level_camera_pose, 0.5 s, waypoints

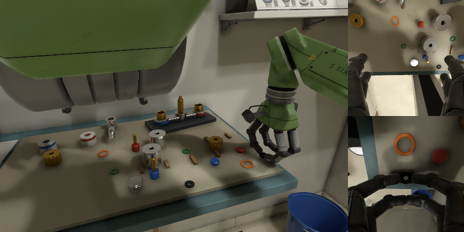R 232 314 444, 0 100 0, -33 0 94, 15, tips 18 -15 131, 18 16 130, -18 6 126, -18 -6 126. L -145 141 411, 0 100 0, 97 0 24, 126, tips 18 74 147, 18 -74 147, -18 -74 147, -18 74 147. Base. Camera 336, -1 41 91, 100 3 0
R558578361500600500467500594015t500500500i500500500m500500500r500500500 L464535353500600500597500524126t500500500i500500500m500500500r500500500 B500500500

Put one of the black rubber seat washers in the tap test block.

R551570375500600500450500586001t500506497i500490496m500501502r500499502
